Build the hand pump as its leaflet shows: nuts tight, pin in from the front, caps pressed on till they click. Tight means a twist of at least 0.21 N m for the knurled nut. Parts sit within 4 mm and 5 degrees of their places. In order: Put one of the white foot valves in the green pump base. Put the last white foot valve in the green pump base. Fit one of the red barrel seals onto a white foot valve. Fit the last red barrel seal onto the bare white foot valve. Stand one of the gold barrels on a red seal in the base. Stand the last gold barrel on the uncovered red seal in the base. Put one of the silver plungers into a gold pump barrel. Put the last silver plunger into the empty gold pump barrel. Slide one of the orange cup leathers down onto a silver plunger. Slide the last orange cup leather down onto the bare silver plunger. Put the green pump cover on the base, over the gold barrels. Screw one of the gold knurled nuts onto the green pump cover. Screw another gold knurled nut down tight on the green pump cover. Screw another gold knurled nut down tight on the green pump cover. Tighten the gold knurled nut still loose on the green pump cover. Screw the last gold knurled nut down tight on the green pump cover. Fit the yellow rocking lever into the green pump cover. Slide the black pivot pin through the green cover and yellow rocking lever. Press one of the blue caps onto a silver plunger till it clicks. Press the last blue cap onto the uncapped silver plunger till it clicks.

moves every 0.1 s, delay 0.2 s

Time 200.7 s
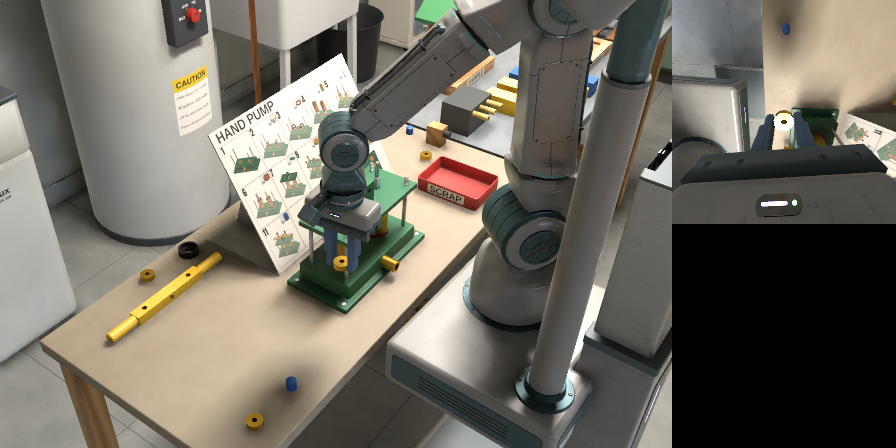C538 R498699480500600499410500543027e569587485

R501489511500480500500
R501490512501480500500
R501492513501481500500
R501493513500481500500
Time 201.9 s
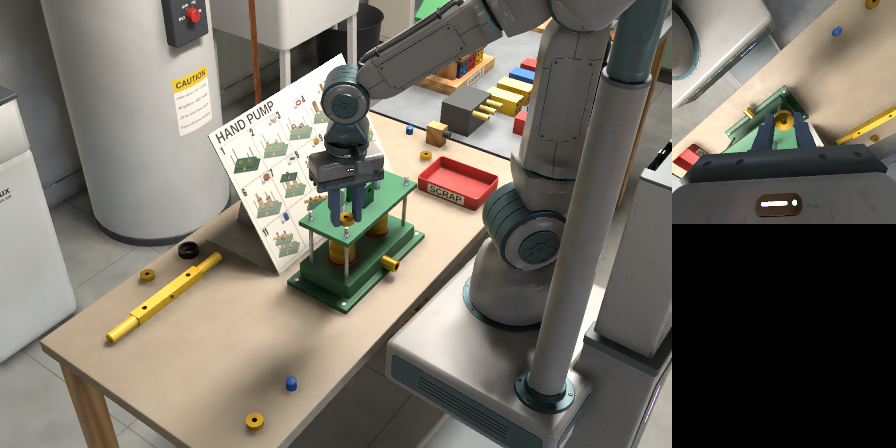C538 R499689498500600500411500455027e575587488

R502501514500481500500
R501502512500481500500
R501504510500482500500
R501505507500484500500
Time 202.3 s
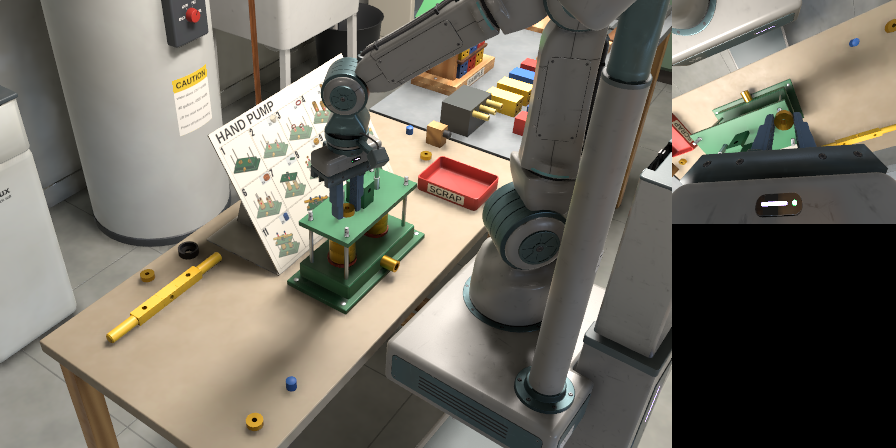C538 R500690503500600500424500435027e575587489

R501505504500488500500
R501504502500492500500
R500502501500496500500
hold
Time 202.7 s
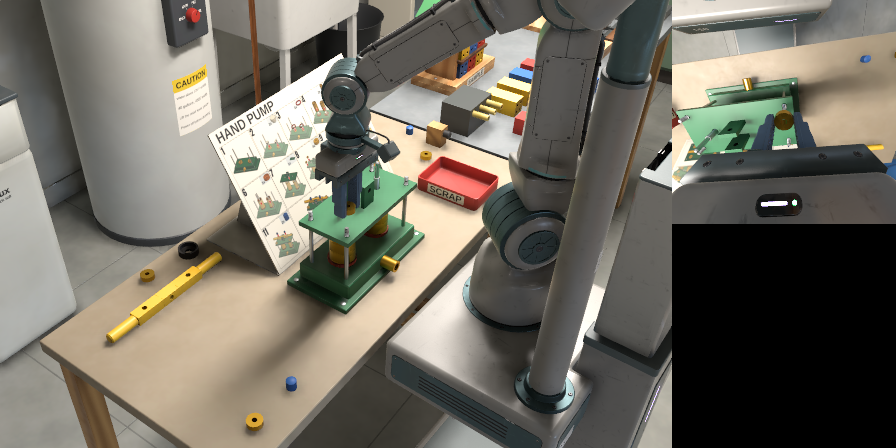C538 R500692505500600500441500420027e573587489

R500500500
hold
R500500500
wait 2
R500504499500498500500
R500509498500496500500
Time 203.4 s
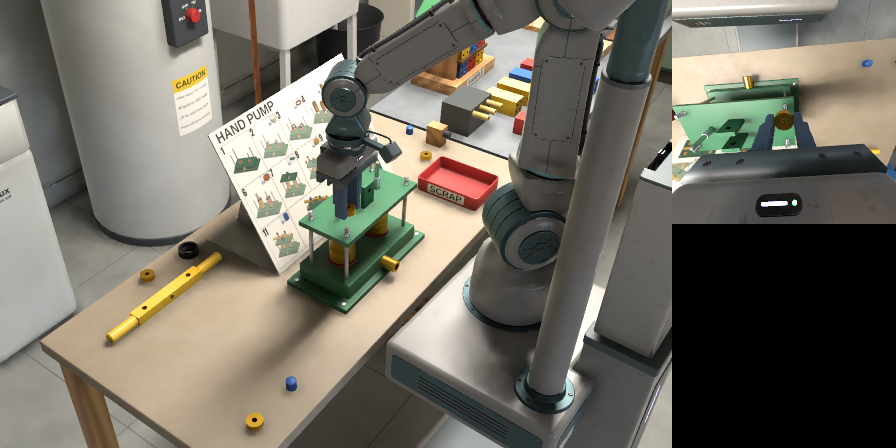C538 R500692505500600500441500419027e573587489

R500513499
R500513500
R500511500
R500509500
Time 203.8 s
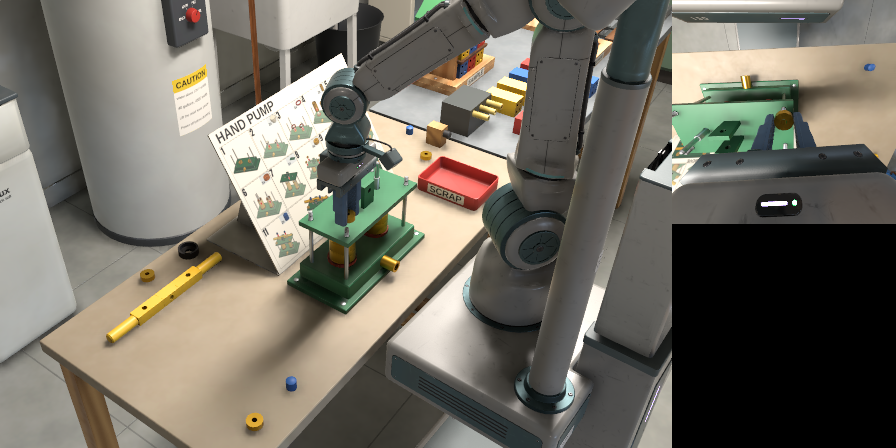C538 R500697505501600500444500417027e570587488

R500506500
R500503500
hold
hold
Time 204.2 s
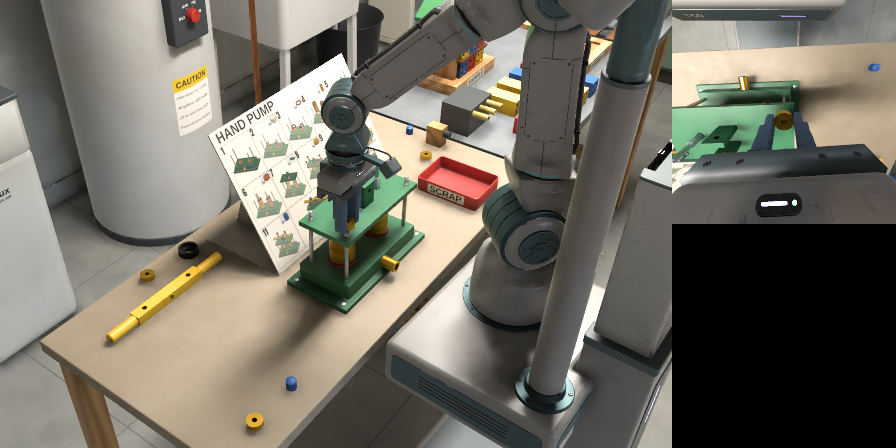C538 R500700505500600500444500417027e568587488

hold
R500501500
R500503500
R500504500
R500506500
R500507500
R500508500
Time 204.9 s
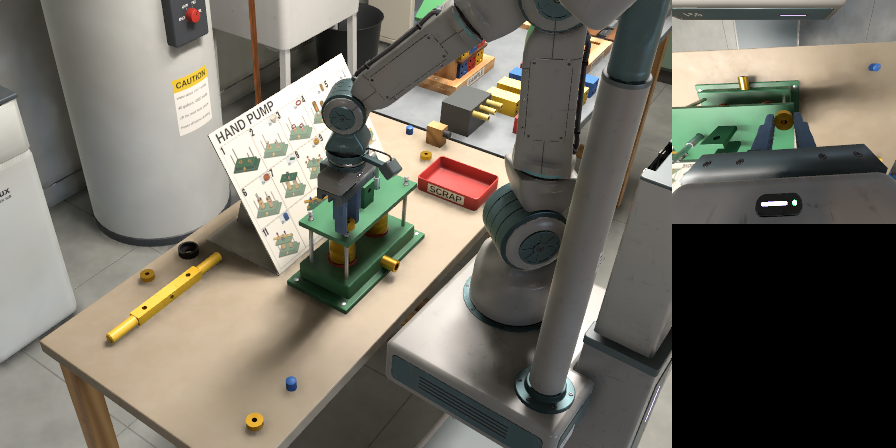C538 R500700505500600500444500417027e567587488

R499509500
R499509500
hold
hold
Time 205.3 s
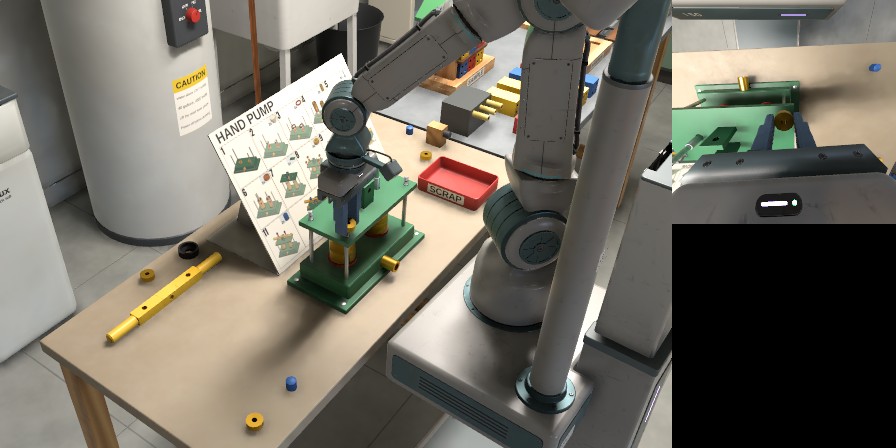C538 R500701505500600500444500417027e565588488

hold
R501498499
R501496499
R500496499
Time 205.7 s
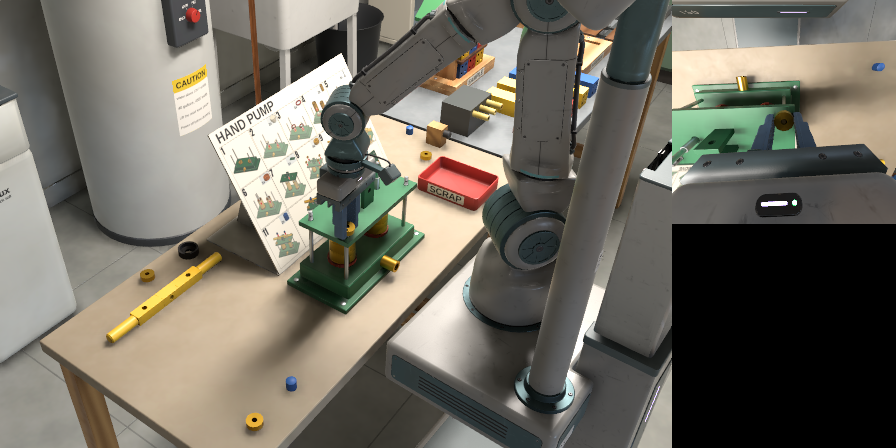C538 R500703505500600500444500417027e565587488

R500498500
R499500500
hold
hold
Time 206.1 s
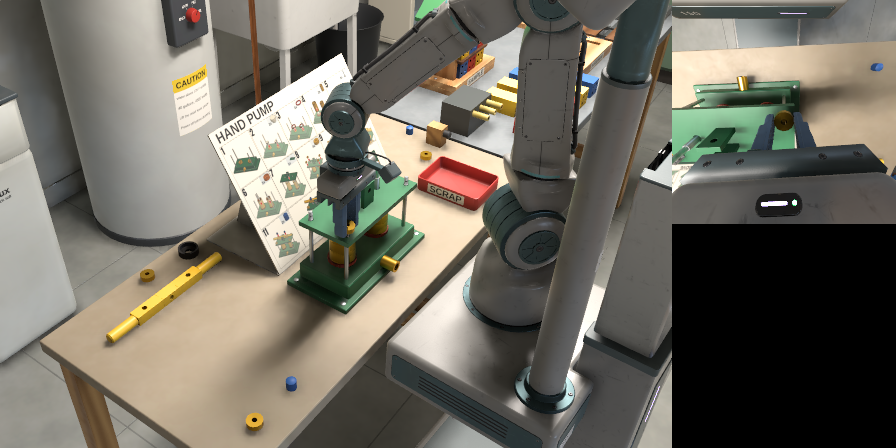C538 R500702505501600500444500417027e566587488

R500500501
hold
hold
hold
R500500500
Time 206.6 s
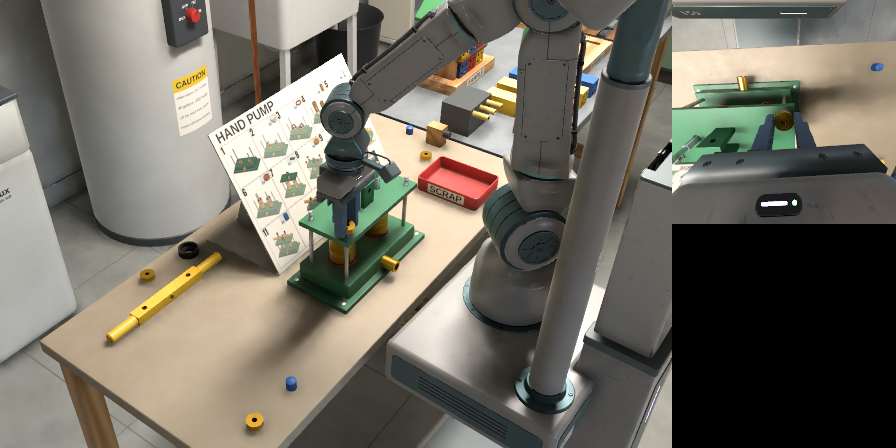C538 R500702505501600500444500417027e566587488

R501501499500500500514
R501501499500500500506
hold
hold
hold
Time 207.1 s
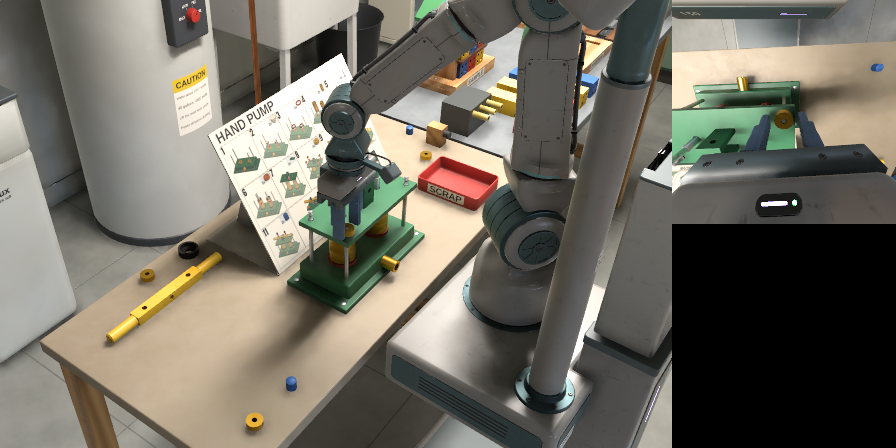C538 R500702505500600500444500417033e566587488

hold
R500503500500497500500
R500505500500494500500
R500505500500493500500
R500503500500493500500
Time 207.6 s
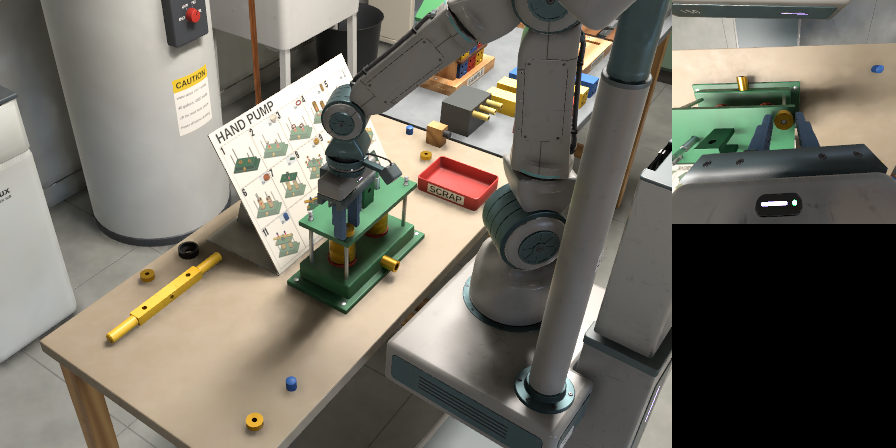C538 R500703505501600500448500415033e565587487

R500502500
R499501500500498500500
hold
hold
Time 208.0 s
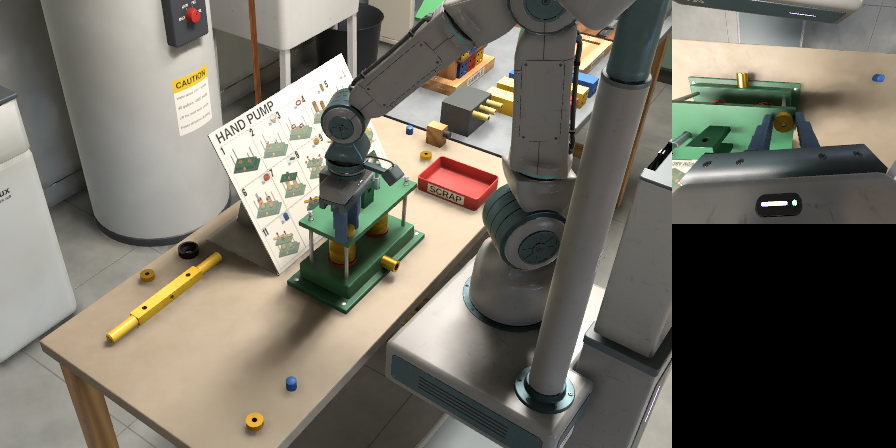C538 R500704505501600500453500412033e564588487

R500500500500500500495
hold
R500500500500500500495
hold
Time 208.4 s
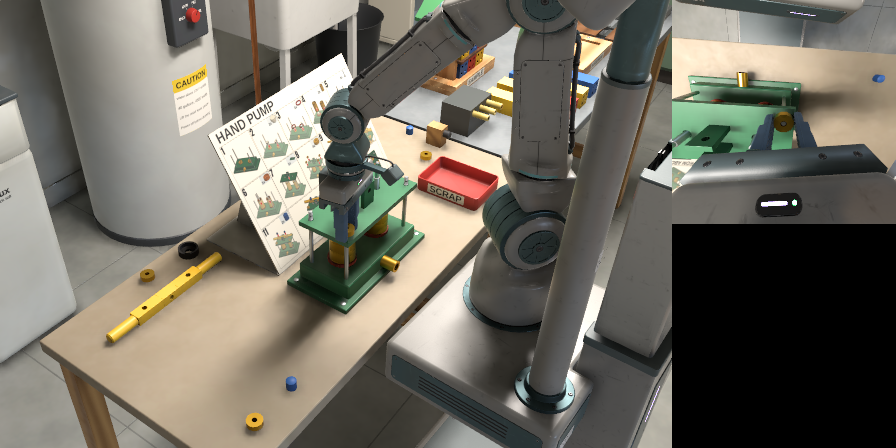C538 R500704505501600500454500411027e564588487

R500500499500500500495
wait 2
R500500499500521500500
R500500499500543500500
R500500499500553500500
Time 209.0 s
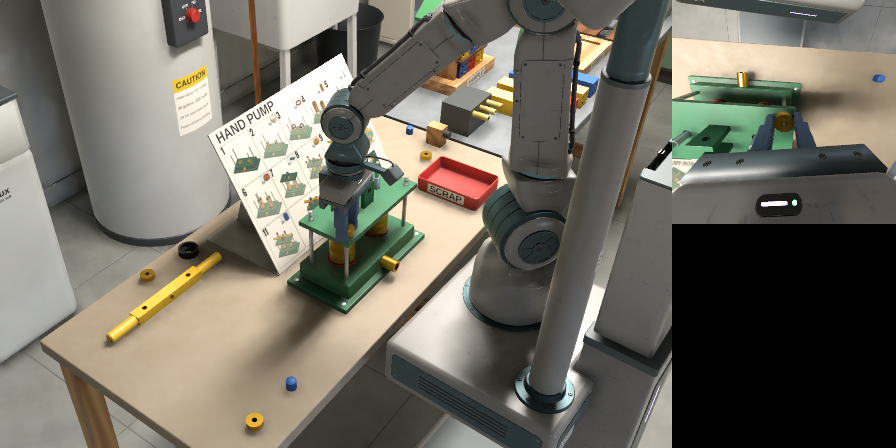C538 R500704505501600500445500416027e564588487

R500500499500554500500
R500500499500554500500
R500500499500554500500
R500501499500554500500
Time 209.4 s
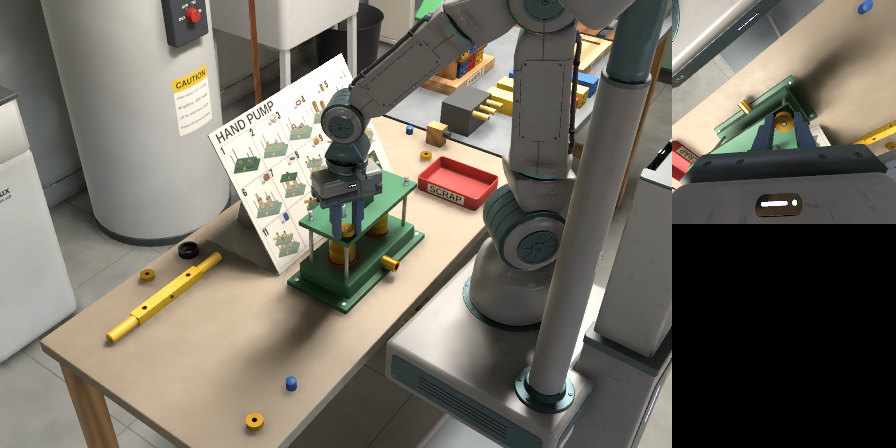C538 R500704505500600500403500477027e564588487

R500501499500555500500
R500501499500555500500
R500500499500554500500
R500500499500554500500
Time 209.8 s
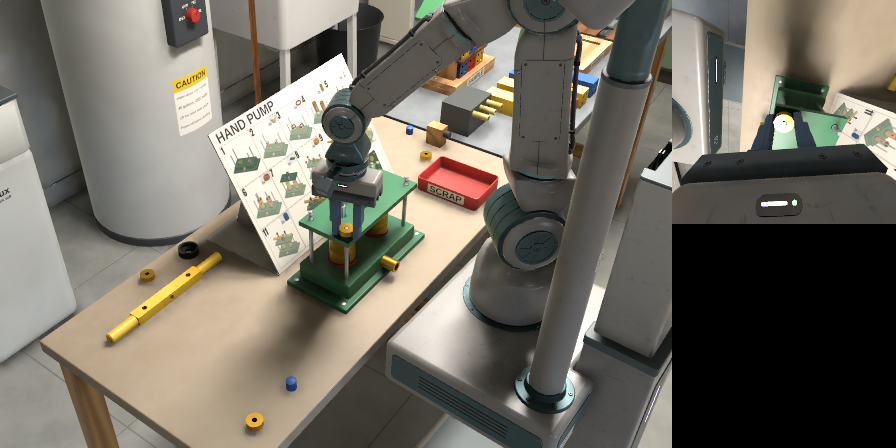C538 R500704505500600500414500552027e564588487

R500500499500554500500
R500500499500554500500
R500500499500554500500
R500501499500555500500
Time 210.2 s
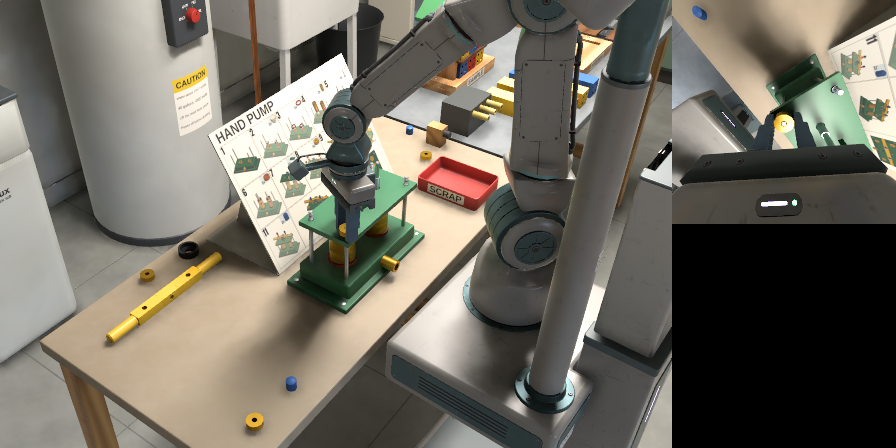C538 R500704505500600500483500599027e564588487

R500501499500555500500
R500501500500554500500
R500501500500554500500
R500501500500554500500
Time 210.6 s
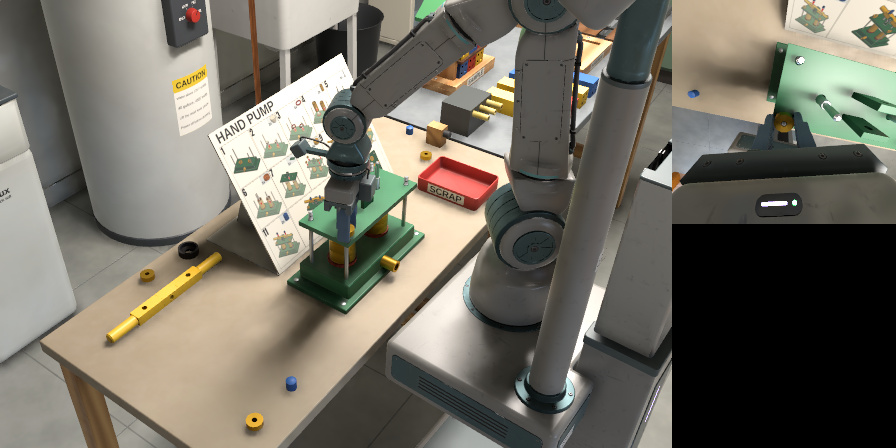C538 R500704505500600500548500587027e564587487

R500501500500554500500
R500501500500554500500
R500501500500554500500
R500501500500554500500
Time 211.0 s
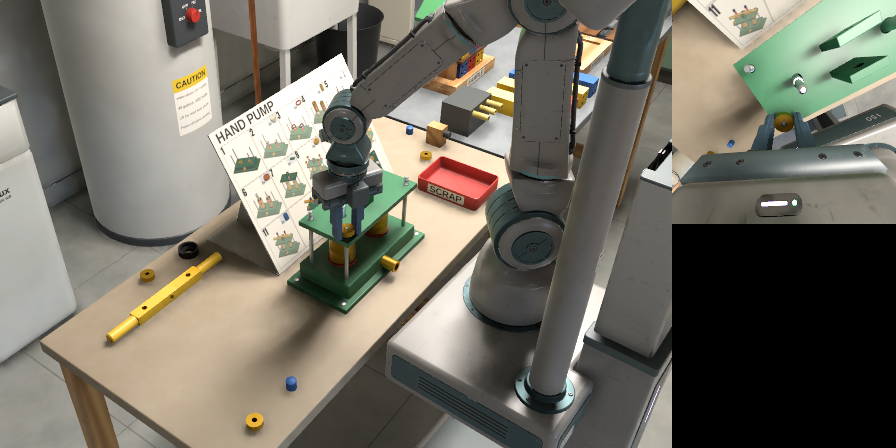C538 R500704505500600500598500520027e564588487

R500502500500554500500
R500502500500554500500
R500502500500554500500
R500502500500554500500
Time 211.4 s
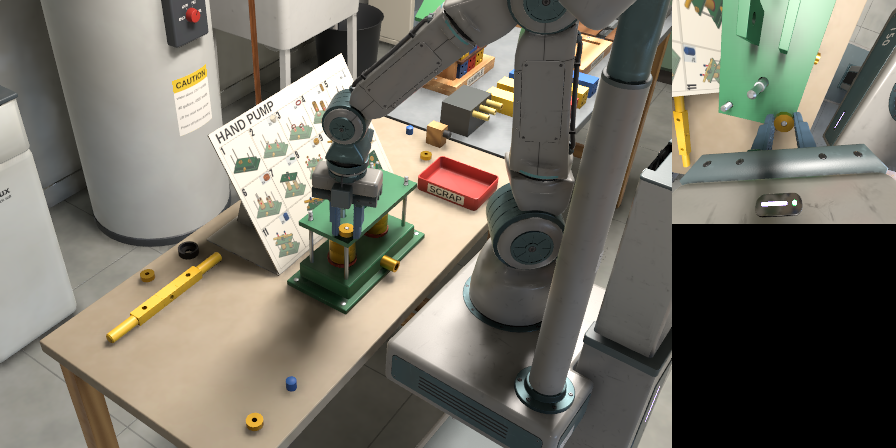C538 R500704505500600500584500446027e564588487

R500502500500554500500
R500502500500554500500
R500502500500551500500
R500502500500533500500
